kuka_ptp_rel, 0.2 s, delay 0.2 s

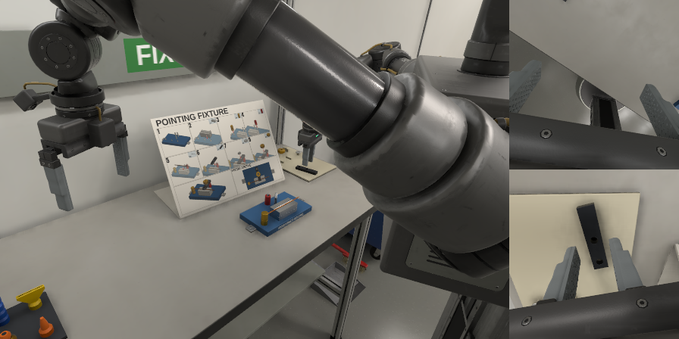R joints 104 75 -124 108 -69 -3 -47, 391 -527 54, 0 0 -100, 21 98 0, 34. L joints 127 21 -127 85 -72 36 148, 583 247 302, 0 0 -100, 0 -100 0, 110. Torso joints 785. Base. Camera 181 582 575, 32 -83 -46, -93 -38 4

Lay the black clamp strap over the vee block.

R: PTP_REL {A1 -3.37, A2 -0.04, A3 2.33, A4 -0.73, A5 0.73, A6 -0.83, A7 -0.57}
L: PTP_REL {A1 0.23, A2 0.02, A3 0.09, A4 -0.01, A5 -0.24, A6 0.17, A7 -0.12}
SET_torso({t1 -2.2})
